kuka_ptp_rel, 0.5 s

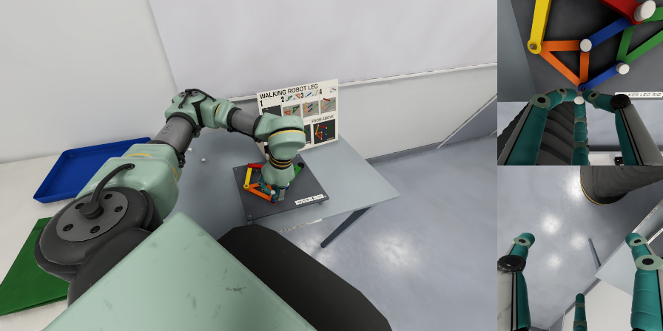R joints 116 59 -82 114 -122 144 128, 384 -305 348, 0 0 -100, 56 83 0, 142, tips 0 -82 147, 71 41 147, -71 41 147. L joints 81 42 -84 130 -134 116 41, 373 162 114, -1 1 -100, 99 -14 -1, 11, tips 0 13 146, 13 -7 146, -11 -7 146. Torso joints 352. Base. Head 37 48. Camera 88 46 584, 52 40 -75, 61 -79 0

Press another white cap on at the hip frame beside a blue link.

R: PTP_REL {A1 -0.02, A2 0.03, A3 -0.04, A4 -0.05, A5 -0.02, A6 -0.03, A7 -0.07}
L: PTP_REL {A1 -0.05, A2 -0.32, A3 -0.15, A4 -0.22, A5 -0.08, A6 -0.13, A7 -0.15}
L: GRIP(0.0)
